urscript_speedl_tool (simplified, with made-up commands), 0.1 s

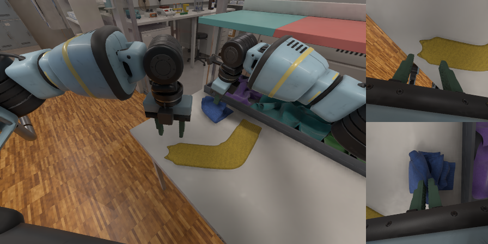R 141 320 436, -4 97 25, 63 -17 76, 7. L -35 301 252, -1 100 0, 99 1 -13, 50. Base. Head 9 46. Camera 1205, 0 72 70, 100 0 0

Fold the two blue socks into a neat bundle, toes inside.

right: speedl(in_tool([-0.021, 0.062, 0.062, 0.24, 0.16, -0.26]), a=5)
right: rq_move(237)
left: speedl(in_tool([0.000, 0.000, 0.000, 0.00, 0.00, 0.00]), a=5)
left: rq_move(138)
set_base([0.000, 0.000, 0.00])
set_head([0.00, 0.00])
